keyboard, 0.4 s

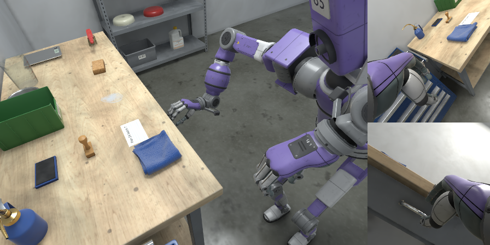R -109 700 757, -74 41 -54, -33 -91 -24, 38, tips 15 21 124, 21 74 126, 4 73 125, -13 74 122. L 156 441 269, 0 100 0, 100 0 6, 38, tips 15 -20 124, 21 -73 125, 4 -73 125, -12 -74 122. Camera 767, -7 69 72, 99 10 0

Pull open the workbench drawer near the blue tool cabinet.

R> a21 f6 s13 L> x1
